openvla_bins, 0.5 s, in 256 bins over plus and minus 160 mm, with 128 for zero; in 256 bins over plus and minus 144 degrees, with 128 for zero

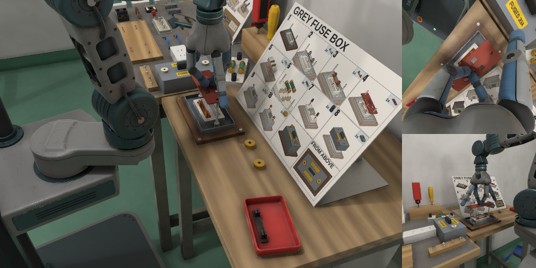R 19 -136 944, 0 76 65, 95 -21 24, 0, tips 0 -8 157, 109 0 150, 0 10 157, -109 0 150. Base. Camera 633, 0 -76 -65

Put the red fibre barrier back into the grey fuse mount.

128 135 134 128 128 128 0 128 128 128 128 128 128 128 128 128 128 128 128 128 128 128
